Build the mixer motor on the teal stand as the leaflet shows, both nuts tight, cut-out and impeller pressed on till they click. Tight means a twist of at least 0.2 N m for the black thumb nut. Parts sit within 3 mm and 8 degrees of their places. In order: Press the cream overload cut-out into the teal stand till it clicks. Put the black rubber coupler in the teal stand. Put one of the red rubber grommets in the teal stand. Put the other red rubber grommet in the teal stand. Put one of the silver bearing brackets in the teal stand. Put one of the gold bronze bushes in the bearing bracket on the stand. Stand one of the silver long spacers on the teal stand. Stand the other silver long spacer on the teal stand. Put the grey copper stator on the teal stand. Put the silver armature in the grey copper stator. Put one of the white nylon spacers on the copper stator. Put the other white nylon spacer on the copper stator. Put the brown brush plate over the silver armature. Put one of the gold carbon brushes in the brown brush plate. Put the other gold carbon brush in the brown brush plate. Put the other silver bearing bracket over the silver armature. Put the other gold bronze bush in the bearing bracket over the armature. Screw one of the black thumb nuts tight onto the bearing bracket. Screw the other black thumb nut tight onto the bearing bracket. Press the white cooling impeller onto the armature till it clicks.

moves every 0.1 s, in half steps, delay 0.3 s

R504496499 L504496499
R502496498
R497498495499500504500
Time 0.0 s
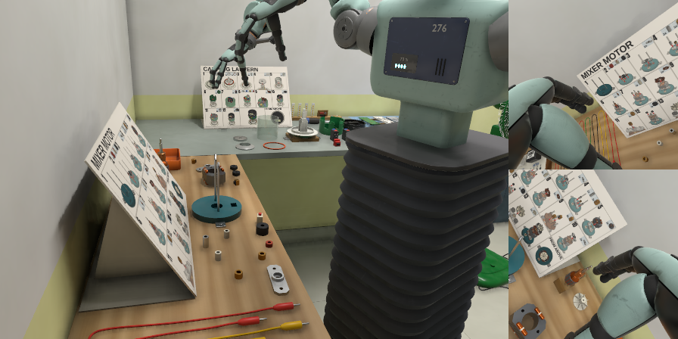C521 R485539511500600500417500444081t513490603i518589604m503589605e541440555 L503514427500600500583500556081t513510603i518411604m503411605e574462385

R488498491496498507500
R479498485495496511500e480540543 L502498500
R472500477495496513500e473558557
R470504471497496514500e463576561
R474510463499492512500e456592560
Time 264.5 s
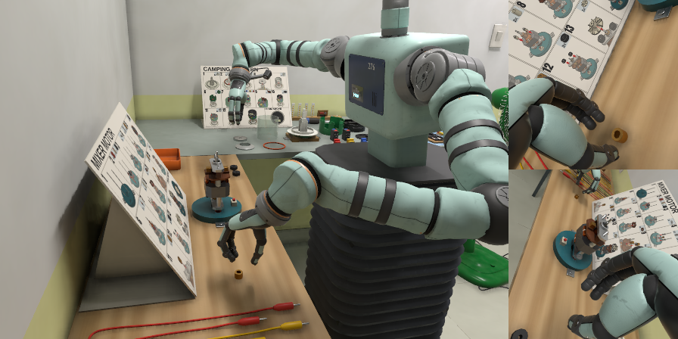C521 R489566520500600500473500404028t513519604i520559605m505559605e522523610 L498601394500600500595500470027t513481605i520441605m506440605e591562370

L493516505t500498499i500501500m500501500
L486534509t500494499i500502500m500502500
R502498500 L490534508t500497500
L499530504t500499500i501500500m499500500
L502516500t500496499i500503499m500502499
Lt500501500i501500500m500500501
Lt500496499i500502500m500502500
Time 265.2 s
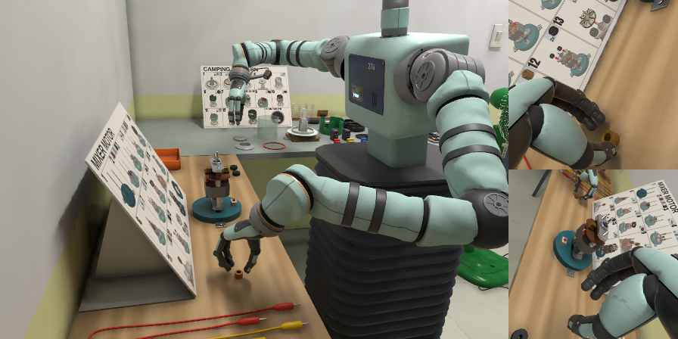C521 R489567519500600500473500404028t513519604i520559605m505559605e522523610 L496608395500600500595500470022t513477604i520443605m506442605e590565372

Lt500501501i500500501m500501501
Lt500498501i500504500m500505500
Lt500498501i500505500m500505500
Lt500496500i500506500m500505500
Lt500495500i500505500m500505500
Lt500495500i500505500m500505500
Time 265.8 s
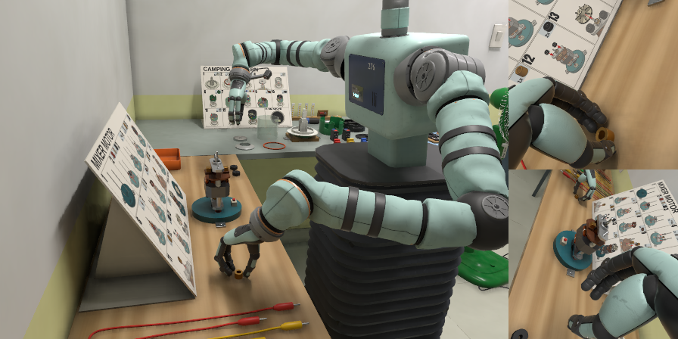C521 R489566519500600500473500404028t513519604i520559605m505559605e522523610 L496609395500600500595500470017t513475605i520446605m505445605e590567373

Lt500499500i500501500m500501500
Lt500495498i499502499m500502499
Lt501491496i499504498m500503497
Lm500504498
L502498500t501491497i499505498m500505498
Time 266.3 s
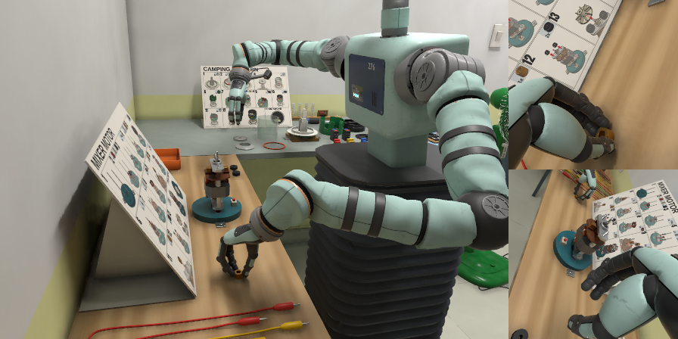C521 R489566519500600500473500404028t513519604i520559605m505559605e522523610 L496609395500600500595500470011t513473605i521450606m505449606e590566373

L502494500i499505499
L502480500
L502462502
L498448516500498500500
L492440533500496500500e477490495
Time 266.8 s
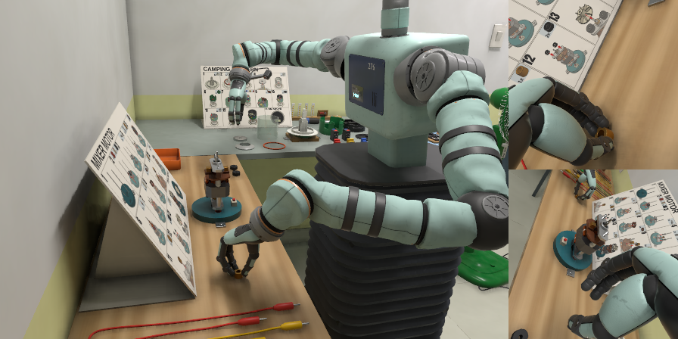C521 R489566519500600500473500404028t513519604i520559605m505559605e522523610 L496609395500600500595500470009t513471604i520451605m506450605e590566373

L486442560500494500500e460498505
L481446584500490500500e444502512
L477446593500490500500e430504519
L476446595500490500500
L479446594500490500500
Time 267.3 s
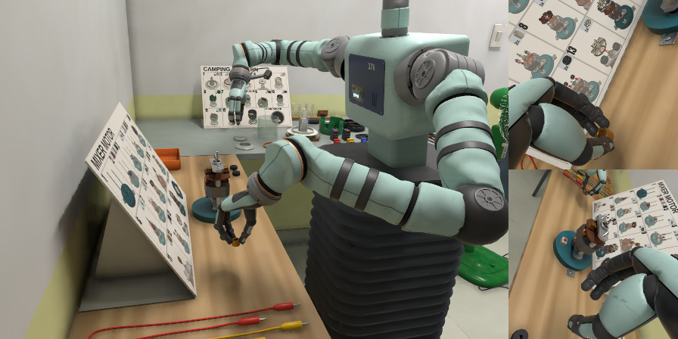C521 R489566519500600500473500404028t513519604i520559605m505559605e522523610 L494595405500600500597500474008t513472604i520451606m506450605e585563371

L479446594502490500500
L479448594502490500500
L479448594502490500500
L477446593502490500500e409482559
L479446594500490500500e411476566
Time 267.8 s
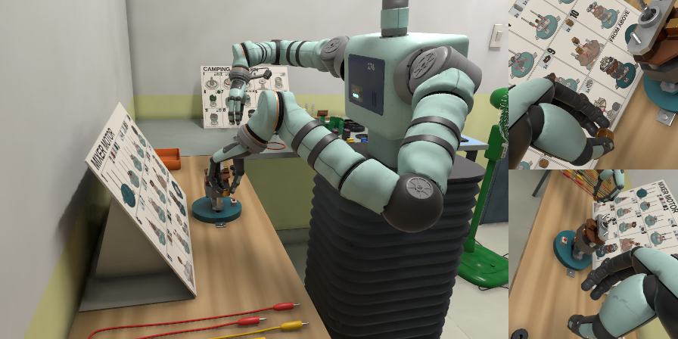C521 R489566520500600500473500404028t513519604i520559605m505559605e522523610 L487581431500600500599500484008t513472604i520451606m506450605e564562378

L480450590500490500500e419470568
L482456580502490500500
L491482549
L499504520
L502506502
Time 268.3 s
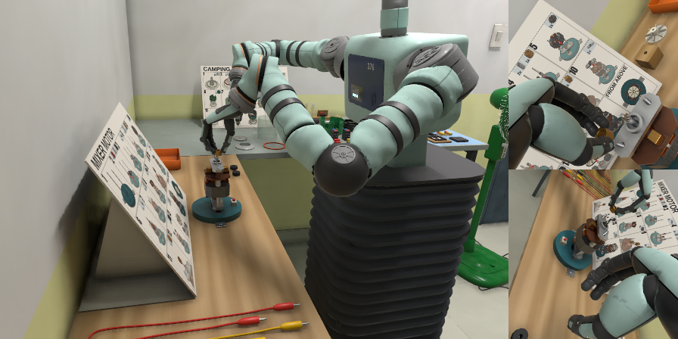C521 R489567520500600500473500404028t513519604i520559605m505559605e522523610 L480567457500600500600500494008t513471604i520451606m506450605e539556395

hold
hold
hold
hold
hold
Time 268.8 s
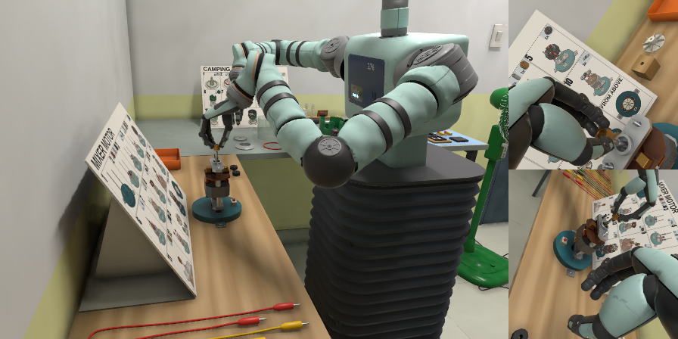C521 R489566520500600500473500404028t513519604i520559605m505559605e522523610 L479568461500600501600500495008t513471604i520451606m506450605e535555400

hold
L505498497
hold
L503496497
hold
hold
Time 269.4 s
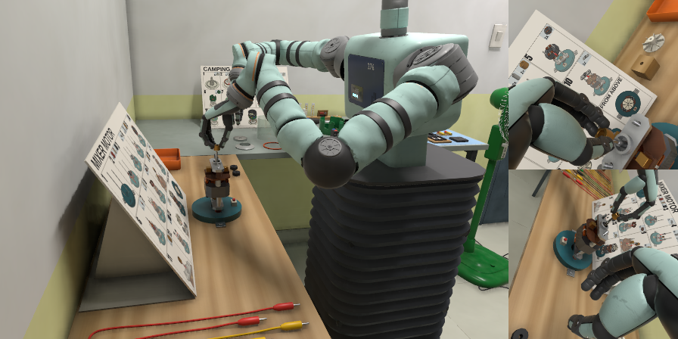C521 R489567520500600500473500404028t513519604i520559605m505559605e522523610 L479568461500600501600500495008t513471604i520451606m506450605e535555400

L502512500
L502522500500498502500
L502514498
L502502498
hold
